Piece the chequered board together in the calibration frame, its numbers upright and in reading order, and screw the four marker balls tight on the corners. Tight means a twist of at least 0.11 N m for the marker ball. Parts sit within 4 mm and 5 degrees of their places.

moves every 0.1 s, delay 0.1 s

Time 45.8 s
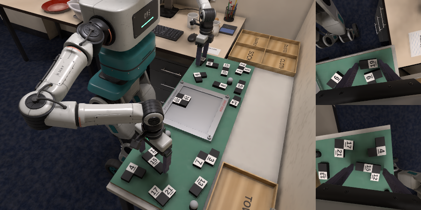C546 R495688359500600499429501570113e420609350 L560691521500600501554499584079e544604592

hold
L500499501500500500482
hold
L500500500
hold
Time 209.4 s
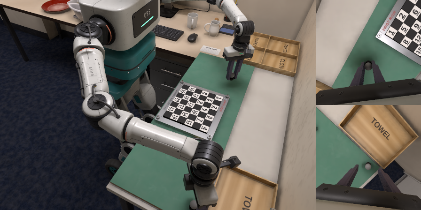C546 R526680317500600501513501401076e460611352 L591681470500600499402500483026e571605541

L490495472501509501500
L490499471500510500500
L490500471499510499500
L490500471499510499500
L490501471500510500500
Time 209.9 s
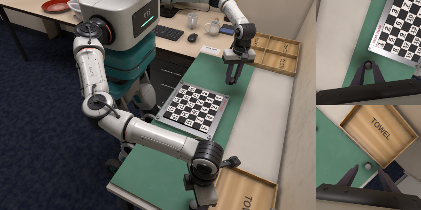C546 R526680317500600501513501401076e460611352 L585679455500600500400500501026e571605527

L491504475500509500500
L494508481499507500500
L497510489
L499509496
L499507499
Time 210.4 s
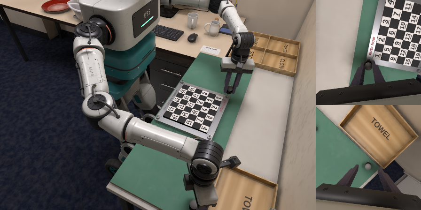C546 R526681317500600501513501401076e460611352 L582682444499600499401499513026e570607518

hold
hold
hold
L501500500
L501502500
hold
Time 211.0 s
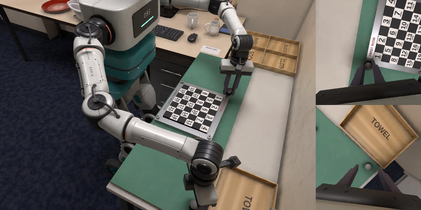C546 R526681317500600501513501401076e460611352 L582684444499600499401499513026e570608518

L499502500
hold
L500501500
L501501500
L500502500
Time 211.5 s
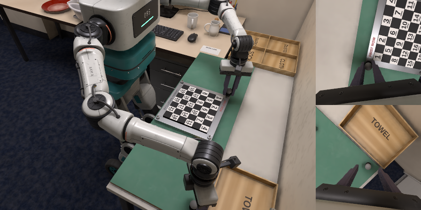C546 R526681317500600501513501401076e460611352 L582684444499600499401499513026e569608518

hold
L500501500
hold
L500501500
L500501500
hold
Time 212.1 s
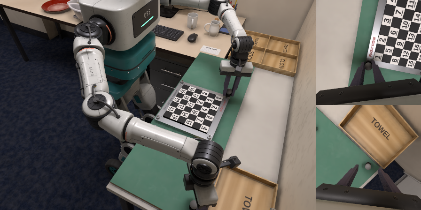C546 R526681317500600501513501401076e460611352 L582685444499600499401499513026e569609518

hold
hold
hold
hold
hold
L500500500500500500506
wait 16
L500500500500502500500
L500500500500508500500
L500500500500514500500
L500500500500515500500
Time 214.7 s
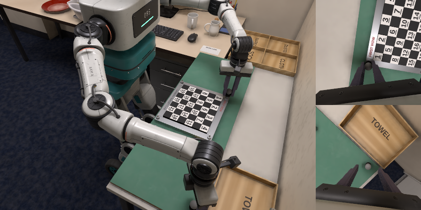C546 R526681317500600501513501401076e460611352 L582685444499600499402499521026e569609518

L500500500500515500500
L500500500500515500500
L500500500500515500500
L501500500500515500500
L501500500500515500500
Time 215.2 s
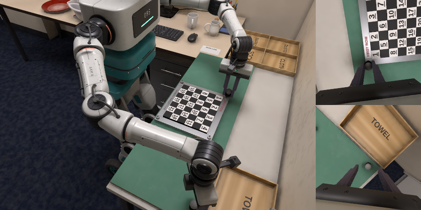C546 R526681317500600501513501401076e460611352 L582685444499600500412499548026e569609518

L501500500500515500500
L500500500500515500500
L500500500500515499500
L500500500500515500500
L501500500500515500500
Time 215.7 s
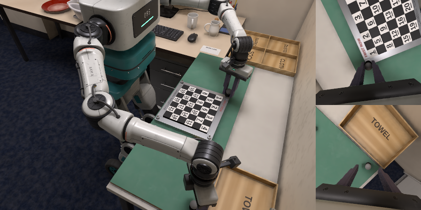C546 R526681317500600501513501401076e460611352 L582685444499600500430500572026e569608518

L501500500500515500500
L500500500500515500500
L500500500500515499500
L500500500500515500500
L500500500500513500500
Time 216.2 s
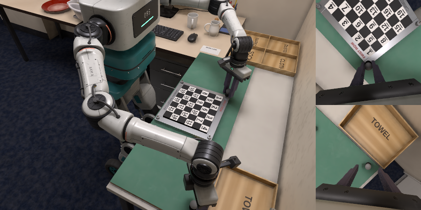C546 R526681317500600501513501401076e460611352 L582685444499600500454500589026e569608518

hold
hold
L500500500500501500500
L500500500500511500500
L500500500500525500500
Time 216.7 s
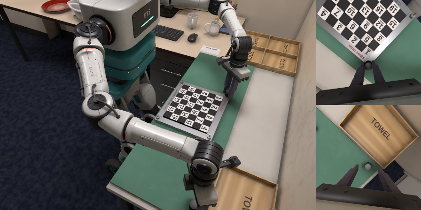C546 R526681317500600501513501401076e460611352 L582685444499600500465500593026e569608518

L500500500500533500500
L500500500500535500500
L500500500500535499500
L500500500500535499500
L500500500500535500500
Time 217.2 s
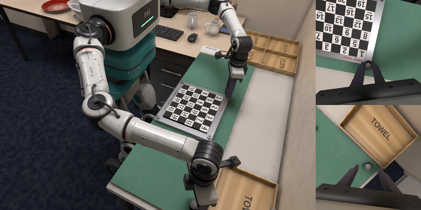C546 R526681317500600501513501401076e460611352 L582685444500600501520500598026e570608518

L500500500500536500500
L500500500500535500500
L500500500500524500500
L500500500500510500500
hold
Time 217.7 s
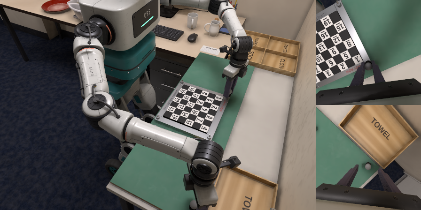C546 R526681317500600501513501401076e460611352 L581685444500600501572499569026e570608518

hold
L500500500500500500515
hold
hold
hold
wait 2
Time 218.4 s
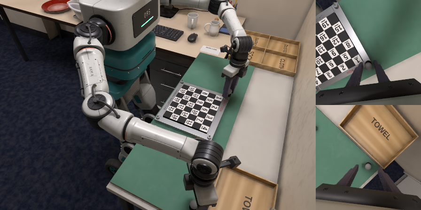C546 R526681317500600501513501401076e460611352 L581685444500600501574500567041e570608518

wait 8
L500500500500496500500
L500500500500485500500
L500500500500474500500
L500500500500470500500
L500500500500470500500
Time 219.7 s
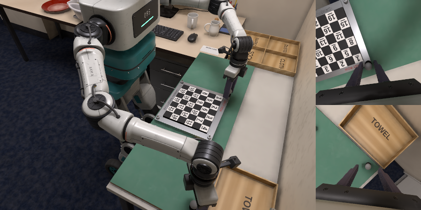C546 R526681317500600501513501401076e460611352 L582685444500600501558500582041e570608518

L500500500500470500500
L500500499500470500500
L500500499500470500500
L501500500500470500500
L501500500500470500500
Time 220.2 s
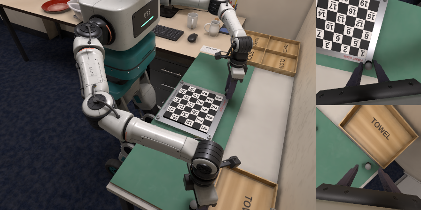C546 R526681317500600501513501401076e460611352 L582685444500600501497499600041e569608518

L500500500500470500500
L500500500500470500500
L500500500499470500500
L500500500499470499500
L499500500500470500500
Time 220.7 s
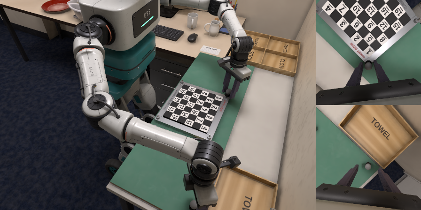C546 R526681317500600501513501401076e460611352 L582685444500600500443500582041e569609519

L499500500500470500500
L500500500500470500500
L500500500500470500500
L500500500500470500500
L500500501500470500500
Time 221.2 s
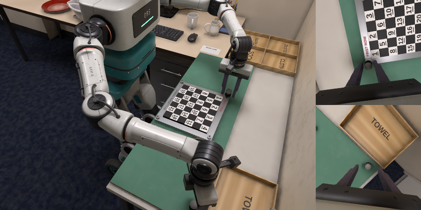C546 R526681317500600501513501401076e460611352 L582685444500600500407500537041e569610518

L501500501500470500500
L501500501500470500500
L500500500500470500500
L500500500500470500500
L500500499500470500500
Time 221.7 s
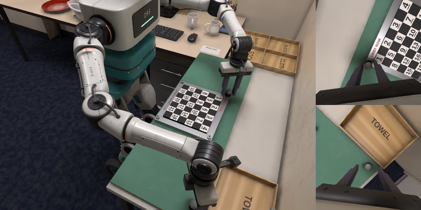C546 R526681317500600501513501401076e460611352 L582685445500600500402500480041e569611518

L500500499500470500500
L499500500500470500500
L500500500500474499500
L500500500500485499500
hold
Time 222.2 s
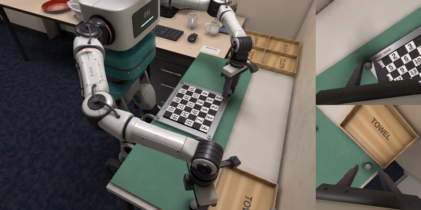C546 R526681317500600501513501401076e460611352 L582685445501600500425500434041e569611518

hold
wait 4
L500500500500500500496
hold
hold
L500500500500500500496
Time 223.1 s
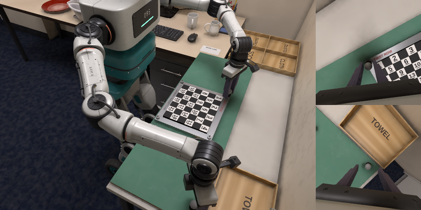C546 R526681317500600501513501401076e460611352 L582685445501600500426500433037e569611518

hold
L500500500500500500496
hold
L500500500500500500496
hold
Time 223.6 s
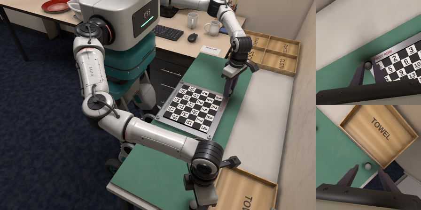C546 R526681317500600501513501401076e460611352 L582685445501600500426500433026e569611518

L500500500500500500496
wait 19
L500500500500505500500
L500500500500520500500
L500500500500533500500
L500500500500538500500
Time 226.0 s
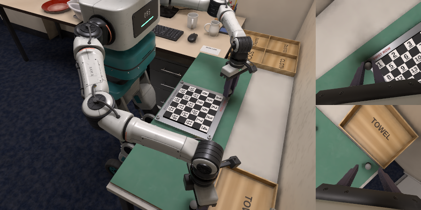C546 R526681317500600501513501401076e460611352 L582685445501600500414500449026e569611518

L500500500500539500500
L500500500500539500500
L500500500500539500500
L500500500501539500500
L500500500501539500500
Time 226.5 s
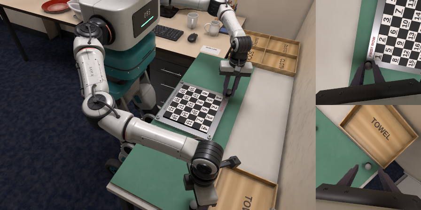C546 R526681317500600501513501401076e460611352 L582685445500600499402500521026e569610519

L500500500500539500500
L500500500500539500500
L500500500501539500500
L500500500500539500500
L500500500500539500500
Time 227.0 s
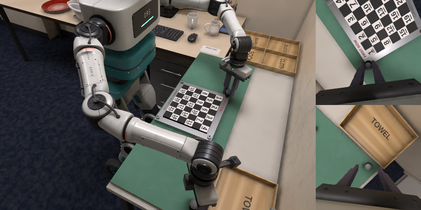C546 R526681317500600501513501401076e460611352 L582685444500600500449500586026e569609519

L500500500501539500500
L500500500500538500500
L500500500500538500500
L500500500501539500500
L500500500500539500500
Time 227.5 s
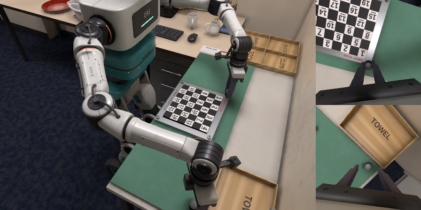C546 R526681317500600501513501401076e460611352 L582686444500600500521500598026e569609518

L501500500500539500500
L501500500500539500500
L501500500500534500500
L501500500500519500500
hold
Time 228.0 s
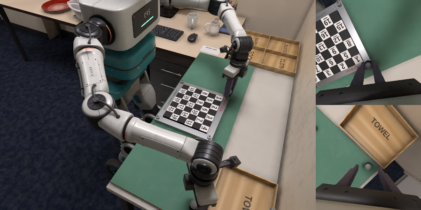C546 R526681317500600501513501401076e460611352 L582686444500600500574500568026e569609518

hold
L500500500500500500515
hold
hold
hold
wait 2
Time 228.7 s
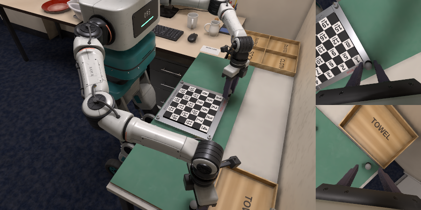C546 R526681317500600501513501401076e460611352 L582686444500600500574500567041e569609518

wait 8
L500500500500496500500
L500500500500485500500
L500500500500474500500
L500500500500470500500
L500500500500470500500
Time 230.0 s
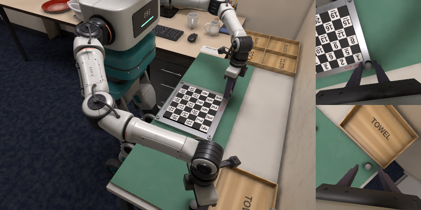C546 R526681317500600501513501401076e460611352 L582686444500600500553500585041e569609518

L500500500500470500500
L500500500500470500500
L500500500500470500500
L500500499499470500500
L500500499499470500500
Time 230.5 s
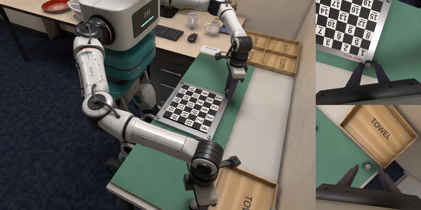C546 R526681317500600501513501401076e460611352 L582685444500600500492500600041e569609519

L500500500500470500500
L500500501500470500500
L499500500500470500500
L500501500500470500500
L500500500500470500500
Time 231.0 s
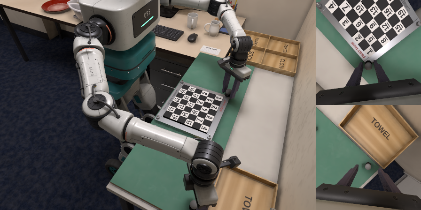C546 R526681317500600501513501401076e460611352 L582686444500600499438500579041e569610519

L500500500500470500500
L500500500500470500500
L500500500500470500500
L500500500500470500500
L500500500500470500500
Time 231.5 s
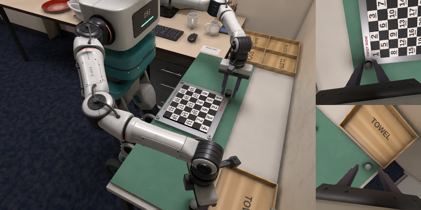C546 R526681317500600501513501401076e460611352 L582686444500600500405500532041e569611518

L500500500500470500500
L500500500500470500500
L500500500500470500500
L500500500500470500500
L500500500500470499500
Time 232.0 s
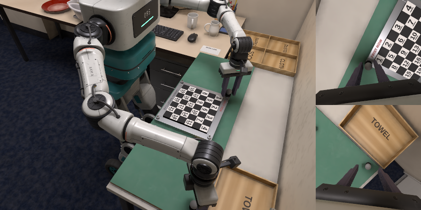C546 R526681317500600501513501401076e460611352 L582686445500600500403500475041e569612518

L500500500500469499500
L500500500499470500500
L500500501499474500500
L500500501500485500500
hold
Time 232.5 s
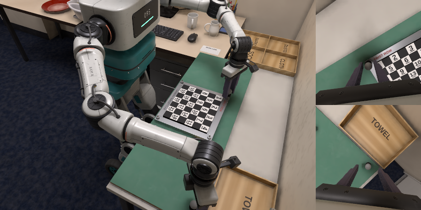C546 R526680317500600501513501401076e460611352 L582686445501600499426500433041e569613518

hold
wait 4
L500500500500500500496
hold
hold
L500500500500500500496
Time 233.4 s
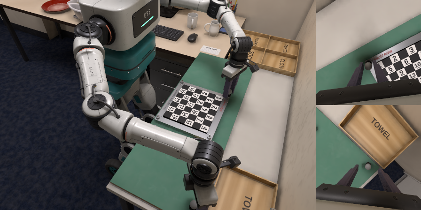C546 R526681317500600501513501401076e460611352 L582686445501600500426500433037e569613518

hold
L500500500500500500496
hold
L500500500500500500496
hold
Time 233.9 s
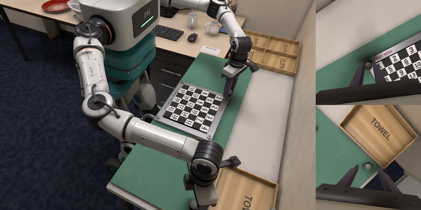C546 R526681317500600501513501401076e460611352 L582686445501600500426500433026e569613518

L500500500500500500496
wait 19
L500500500500505500500
L500500500500520500500
L501500500500533500500
L501500500500538500500
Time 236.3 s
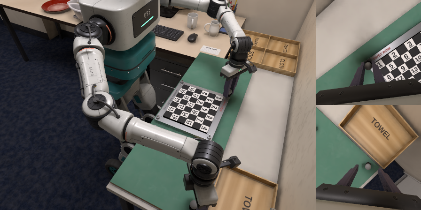C546 R526681317500600501513501401076e460611352 L582686445501600499410500456026e569612519

L501500500500539500500
L500500500501539500500
L500500500501539500500
L500500500500539500500
L500500500500539500500
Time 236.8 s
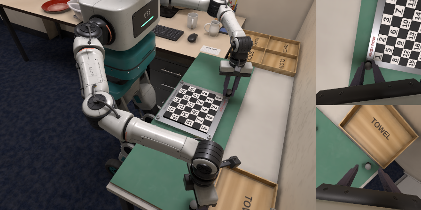C546 R526681317500600501513501401076e460611352 L582686445500600499404500529026e569611519

L500500500500539500500
L500500500500539500500
L500500500500539500500
L500500500500539500500
L500500500500539500500
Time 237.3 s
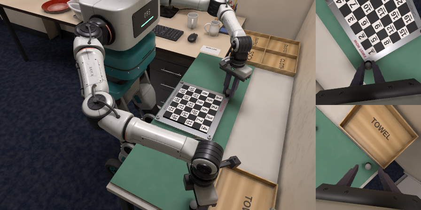C546 R526681317500600501513501401076e460611352 L582686444500600499443500582026e569611519

L500500500500539500500
L500500500500538500500
L500500500500538499500
L500500500500539499500
L500500500500539500500
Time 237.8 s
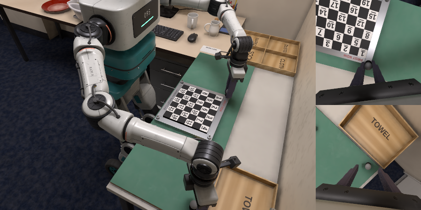C546 R526681317500600501513501401076e460611352 L582686444500600500521500598026e569610519

L500500500500539500500
L500500500500539500500
L500500500500534500500
L500500500500519500500
L500500500500506500500
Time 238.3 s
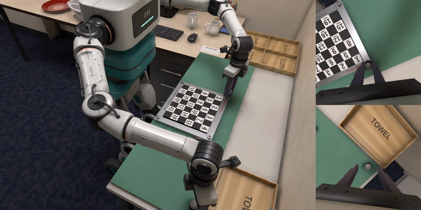C546 R526681317500600501513501401076e460611352 L582686444499600500573500569026e569609519

hold
hold
L500500500500500500515
hold
hold
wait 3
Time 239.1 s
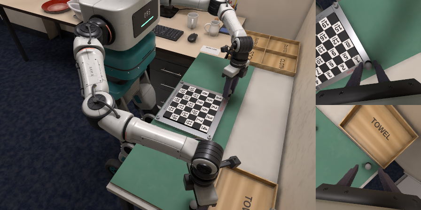C546 R526681317500600501513501401076e460611352 L582686444499600500574500567041e569609519

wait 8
L500500500500496500500
L500500500500485500500
L500500500500474500500
L500500500500470500500
L500500500500470500500
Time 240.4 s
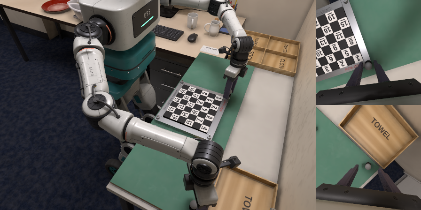C546 R526681317500600501513501401076e460611352 L582686444500600500558500582041e569610519

L500500500500470500500
L500500500500470500500
L499500500500470500500
L499500500500470500500
L500500500500470500500
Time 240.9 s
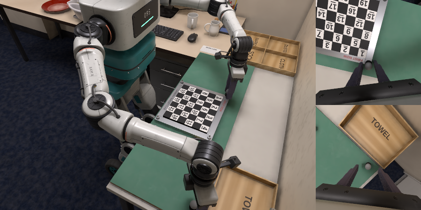C546 R526681317500600501513501401076e460611352 L582686444500600500498500600041e569610519

L501500500499470500500
L501500500499470500500
L500500500500470500500
L500500500500470500500
L500500500500470500500
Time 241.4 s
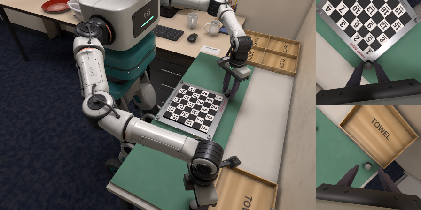C546 R526680317500600501513501401076e460611352 L582686444500600499448501586041e569611519

L500500501500470500500
L500500501500470500500
L500500500500470500500
L500500500500470500500
L500500500500470500500
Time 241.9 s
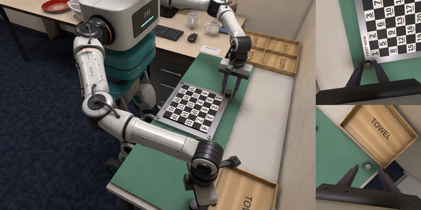C546 R526681317500600501513501401076e460611352 L582686445501600499407501538041e569612519

L500500500500470500500
L499500500500470500500
L500500500500470500500
L500500500500470500500
L500500500500469500500
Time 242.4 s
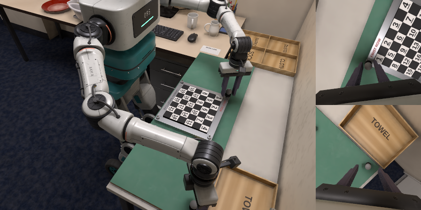C546 R526681317500600501513501401076e460611352 L582686445501600500402501481041e569613518

L500500500500470500500
L500500500500470499500
L500500500500474499500
L500500500500485500500
hold
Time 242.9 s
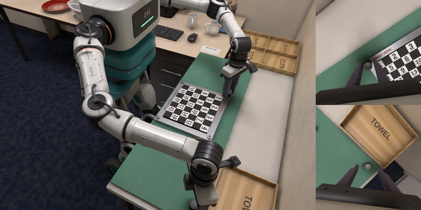C546 R526681317500600501513501401076e460611352 L582686445501600500425501434041e569614518

hold
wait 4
L501500500500500500496
hold
L500500499
hold
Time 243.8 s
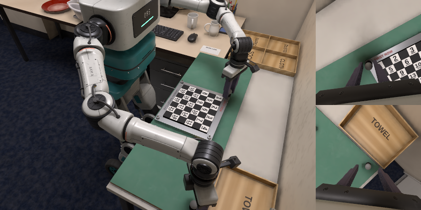C546 R526681317500600501513501401076e460611352 L582686445501600500426501433037e569614518

L500500500500500500496
hold
L500500500500500500496
hold
L500500500500500500496
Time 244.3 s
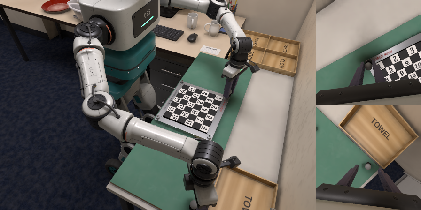C546 R526681317500600501513501401076e460611352 L582686445501600500426501433029e569614518

hold
L500500501500500500496
hold
hold
hold
L500500500
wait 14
L500500500500505500500
